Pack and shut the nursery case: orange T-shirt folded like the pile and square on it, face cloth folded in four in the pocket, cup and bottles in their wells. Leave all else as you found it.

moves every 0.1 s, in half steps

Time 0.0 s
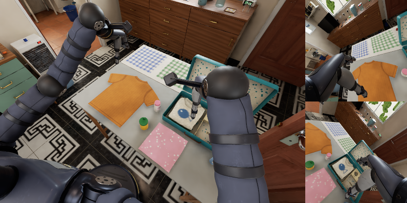C555 R534596317500600500524500597096t515488623i521606624m504606625r487607622l472604602e530582222 L462595384500600500476500403096t515512623i521394624m504394625r487393622l472396602e399599339

hold
hold
Le487488506
Le476482509
Le476478509
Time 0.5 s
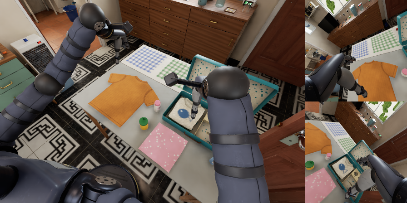C555 R534596317500600500524500597096t515488623i521606624m504606625r487607622l472604602e531582222 L462595384500600500476500403096t515512623i521394624m504394625r487393622l472396602e397597340

hold
Le489490503
hold
hold
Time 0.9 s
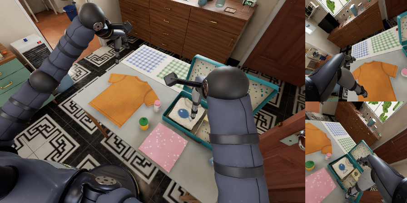C555 R534596317500600500524500597096t515488623i521606624m504606625r487607622l472604602e531582222 L462595384500600500476500403096t515512623i521394624m504394625r487393622l472396602e394595340

hold
B500500501
B501500507
B502500516
B503500528
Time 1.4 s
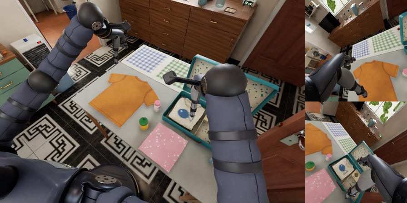C555 R532596320500600500522500598096t515488623i521606624m504606625r487607622l472604602e531582225 L460595385500600500478500402096t515512623i521394624m504394625r487393622l472396602e392595341

R495500504 L495500504 B504500538
B505500547
R496498502 L495500501 B506500555
B507500562
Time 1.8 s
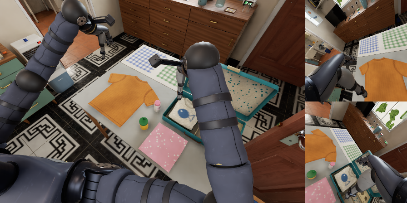C555 R521596339500600500509500600096t515488623i521606624m504606625r487607622l472604602e533582244 L440595394500600500491500400096t515512623i521394624m504394625r487393622l472396602e379595341

B508500568
R497500501 B508501573
R497500501 L497500501 B509501578
B509501580
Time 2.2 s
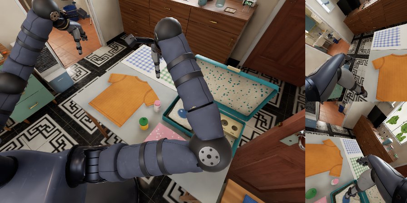C555 R498596367500600500487500599096t515488623i521606624m504606625r487607622l472604602e530582276 L407595402500600500513500401096t515512623i521394624m504394625r487393622l472396602e359595337

B509501580
B509501580
B509501578
B508501575
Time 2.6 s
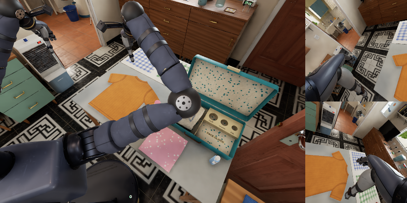C555 R470596387500600500466500594096t515488623i521606624m504606625r487607622l472604602e519582310 L374595403500600500534500406096t515512623i521394624m504394625r487393622l472396602e338595328

B508501570
B507501565
B507501558
B506500550
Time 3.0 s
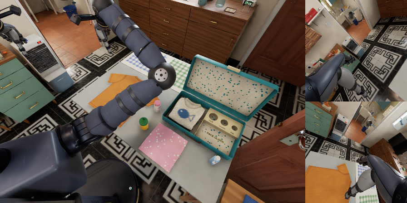C555 R436596403500600500446500584096t515488623i521606624m504606625r487607622l472604602e504582335 L338595396500600500554500416096t515512623i521394624m504394625r487393622l472396602e323595317

B504500540
R503500499 L503498499 B503500531
L505498499 B502500522
B501500511
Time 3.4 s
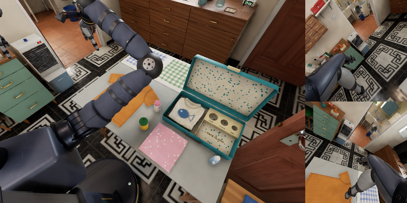C555 R420596407500600500438500578096t515488623i521606624m504606625r487607622l472604602e494582346 L324595390500600500562500422096t515512623i521394624m504394625r487393622l472396602e317595311

R504500500 L503500502 B505500503
B518500500
B534500499
R491504508 B546500499
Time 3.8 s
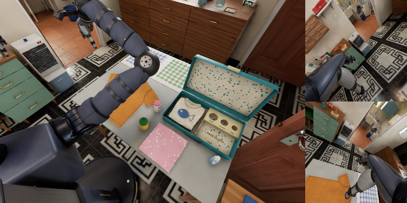C555 R418595410499600501437499578096t515488623i521606624m504606625r487607622l472604602e489582352 L322594393499600501563501422096t515512623i521394624m504394625r487393622l472396602e312595316

B551500499
B550500499
B543500499
B530500500
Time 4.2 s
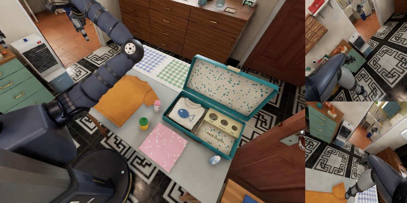C555 R402596429500600500437500578096t515488623i521606624m504606625r487607622l472604602e476582368 L306596413500600500563500422096t515512623i521394624m504394625r487393622l472396602e299595332

L504496493
B502500496
B500500489
B501500481
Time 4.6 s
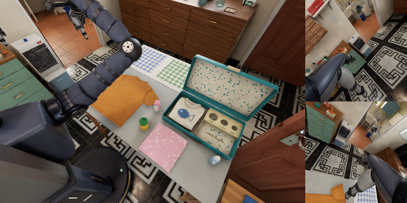C555 R401596431500600500438500578096t515488623i521606624m504606625r487607622l472604602e475582370 L305595415500600500562500422096t515512623i521394624m504394625r487393622l472396602e298595336

B501500473
R500504504 L499504506 B502500465
B503500457
B503500450
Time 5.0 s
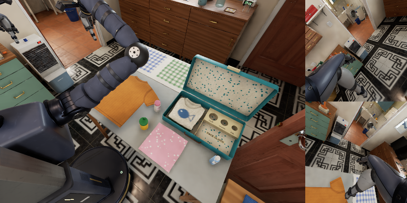C555 R417596429500600500447500585096t515488623i521606624m504606625r487607622l472604602e483582360 L319595424500600500553500415096t515512623i521394624m504394625r487393622l472396602e303595345

L503498499 B503500443
R502500501 L502500501 B504500438
B505500433
B505500428
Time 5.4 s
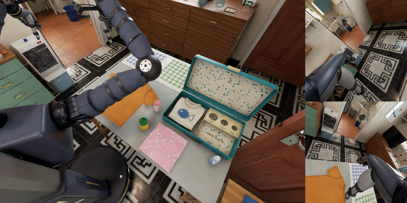C555 R442596421500600500463500593096t515488623i521606624m504606625r487607622l472604602e495582341 L345595433500600500537500407096t515512623i521394624m504394625r487393622l472396602e316595359

B505500424
R500498496 B505500421
B505500418
L501500498 B505500416
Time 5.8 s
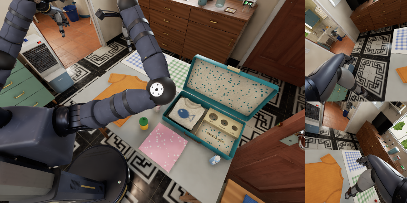C555 R468596406500600500483500598096t515488623i521606624m504606625r487607622l472604602e505583314 L376595439500600500517500402096t515512623i521394624m504394625r487393622l472396602e334595373

B505500416
B505500416
B505500417
B505500418
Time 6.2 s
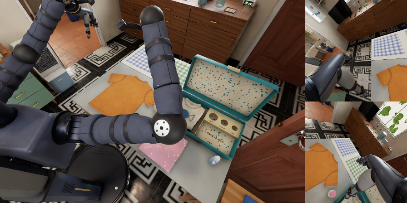C555 R498596378500600500511500599096t515488623i521606624m504606625r487607622l472604602e508583284 L419595435500600500489500401096t515512623i521394624m504394625r487393622l472396602e357595383

B505500421
R500500500 B505500424
B505500428
B505500433
